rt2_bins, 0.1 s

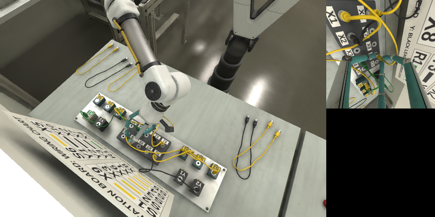R 669 -249 82, 51 -37 -78, 53 -58 62, 18, tips 0 -22 199, 8 8 200, -9 10 201. Base. Camera 772 -46 688, -40 -22 -89, -45 89 -2

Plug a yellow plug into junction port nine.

0 128 127 126 128 128 128 250 128 128 128 128 128 128 128 128 128 128 128 128
